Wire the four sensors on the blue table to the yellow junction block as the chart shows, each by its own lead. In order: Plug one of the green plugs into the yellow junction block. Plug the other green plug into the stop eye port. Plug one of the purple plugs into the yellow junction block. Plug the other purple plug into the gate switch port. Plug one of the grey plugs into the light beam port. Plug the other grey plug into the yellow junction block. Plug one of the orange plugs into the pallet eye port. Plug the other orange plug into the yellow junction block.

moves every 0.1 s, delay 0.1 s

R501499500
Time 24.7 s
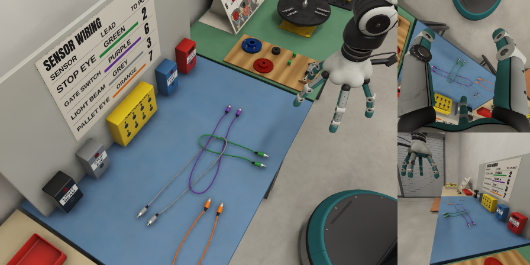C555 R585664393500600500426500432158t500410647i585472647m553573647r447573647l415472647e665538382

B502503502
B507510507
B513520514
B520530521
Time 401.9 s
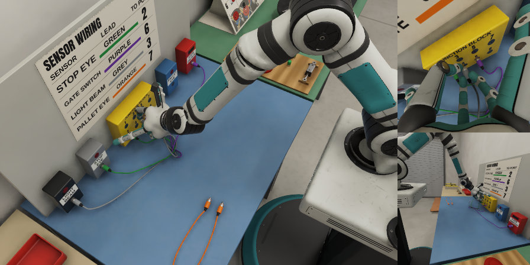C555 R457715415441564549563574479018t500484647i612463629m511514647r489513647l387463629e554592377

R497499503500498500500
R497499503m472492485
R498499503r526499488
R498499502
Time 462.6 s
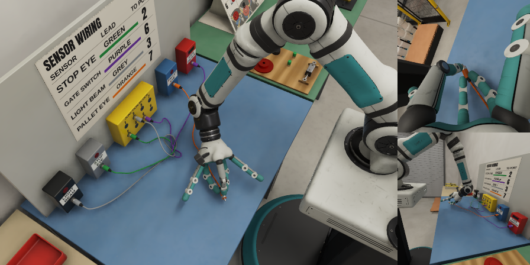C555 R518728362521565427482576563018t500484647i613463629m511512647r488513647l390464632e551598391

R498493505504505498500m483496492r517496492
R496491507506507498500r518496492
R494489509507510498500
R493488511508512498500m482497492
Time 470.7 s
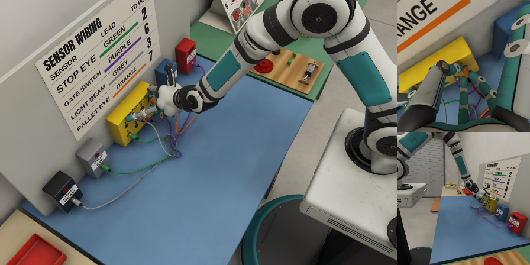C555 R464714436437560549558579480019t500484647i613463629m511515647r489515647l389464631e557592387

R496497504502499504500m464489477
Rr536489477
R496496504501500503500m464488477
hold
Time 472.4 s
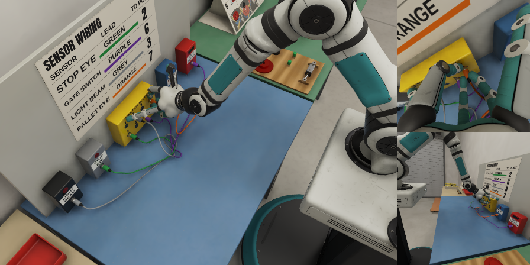C555 R464714436434556550555582482018t500484647i613463629m511513647r489513647l389464631e556592387

R501497500
R502497500m462487473
R502497500
R503497500r539488473
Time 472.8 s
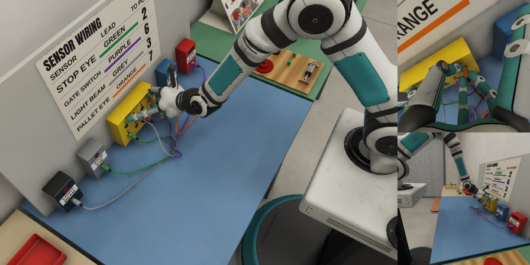C555 R464714436433555550555582482016t500484647i613463629m511512647r489512647l389464631e556592387

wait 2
R503498499m462488472
hold
R503498498r539488472
hold
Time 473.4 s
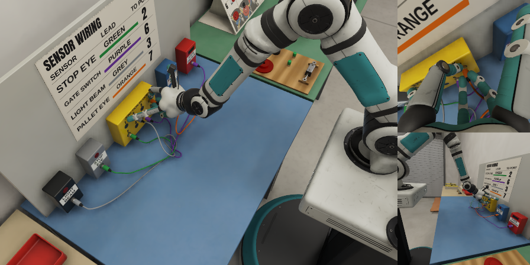C555 R464714436433555551554582483016t500484647i613463629m511511647r489512647l389464631e556592387

Rm462489472
hold
R503498499501499501500t500499500m463490473r538490473
R503499500503499504500
R503500500504499507500t500499500m463491473
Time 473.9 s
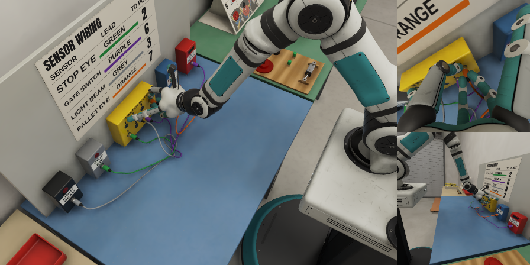C555 R465714436432552551552584485016t500483647i613463629m511511647r489512647l389464631e555593388

R502499500505498509500t500497500m465493474r537492473
R501498501506498510500t500499500m464493474
R501497500507498510500t500496500m466496476r535495475
R501497500506498510500t500499500r536493476
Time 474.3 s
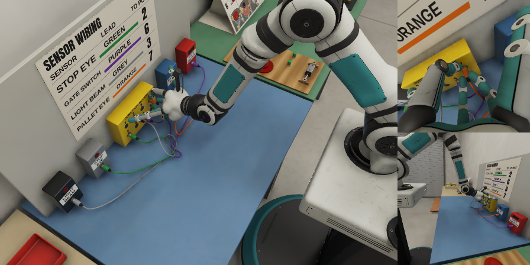C555 R465714436424539553542591493020t500481647i613463629m511513646r488513646l389464631e552597389

R500496500505499509500t500496500m467498478r534496477
R500495501505499508500t500499500m467496479
R500495501504499506500t500495500m469499480r532498479
R500496501502499504500t500493500m471501482r530501481
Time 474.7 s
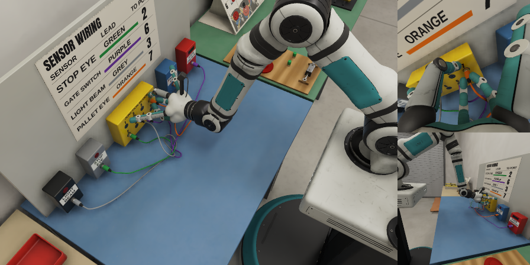C555 R465713435420528553532595499027t500478647i613463629m511518645r488518645l389464631e549600390

Rm472501483r530501482
R501498501501500502500m472500484r529500483
Rm472498485r529498484
Rm473498486r528497485
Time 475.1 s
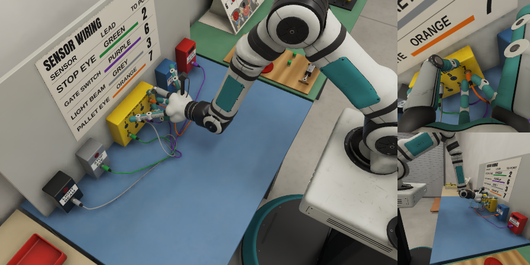C555 R464712436419525553530596500038t500472647i613463629m512524644r487523644l389464631e548601391

R502500500m473497487r528497486
Rm473497488r528497487
Rm474498489r527497488
hold
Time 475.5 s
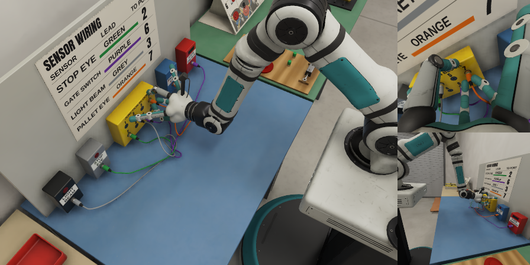C555 R464712436419525553530596500038t500472647i613463629m512524644r487523644l388464631e548601391

Rm475498490r526496489
Rm475498491
Rm476498491r525496490
Rm477498492
Rr524497490
Rm478498492r523497491
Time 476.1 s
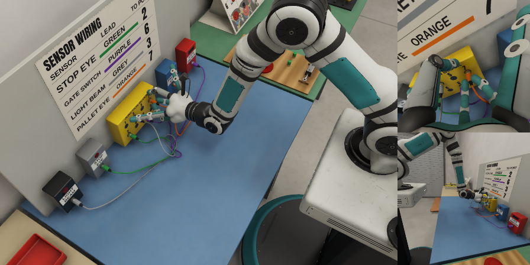C555 R465712435419525553530595500038t500472647i613463629m511523645r487523646l388464630e548601391

Rm479499493r522497491
Rm480499493
Rr521497492l498499498
Rm481499494r520497492
Rm482499494
R500499501500500500500m483499494r519498493l500500499
Rm484500495r518498493
Rm485500495r517498493
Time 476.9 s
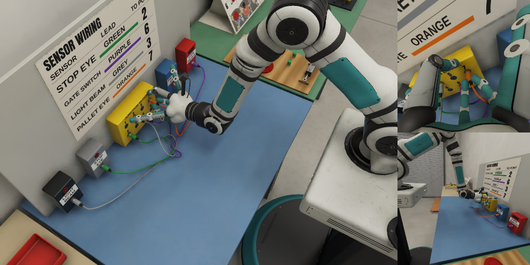C555 R465712435419525553530595500038t500472647i613463629m511523646r488523646l389464631e548601391

Rr516498494l497499497
Rm486500496l496499496
Rm487500496r515498495l496499496
Rm488500496r514498495l496499496
Rm489500496r513498495
Rm490501497l496498496
Rr512499496
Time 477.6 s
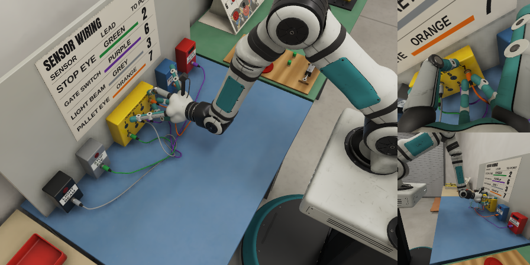C555 R464712435419525553530595500038t500472647i613463629m512523646r488523646l389464631e548601391

Rm491501498r511499496
Rm492501498r510499497l498500498
Rm493501498r509499497l499500499
Rm494501498r508499497
Rm495501499r507499497
Rr507499498l498499498
R501499501m496501500r506499498
Rm497501500r505500499
